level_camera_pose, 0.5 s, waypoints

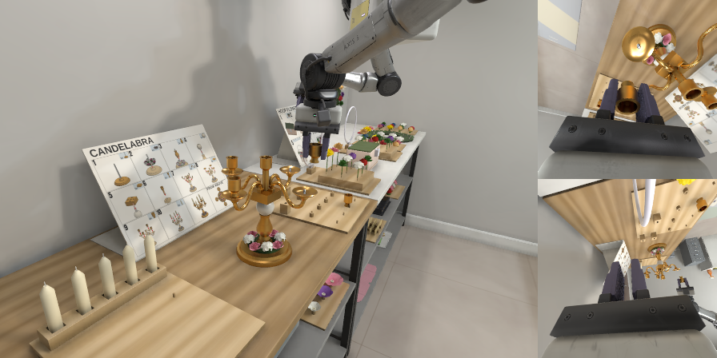R 138 172 1323, -29 82 -49, 85 0 -52, 15. L 110 190 708, -1 100 1, -97 -2 25, 29. Base. Camera 473, 1 34 94, 100 -2 0
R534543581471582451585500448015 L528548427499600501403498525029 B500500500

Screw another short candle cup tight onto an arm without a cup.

L522559417498600501403498525022
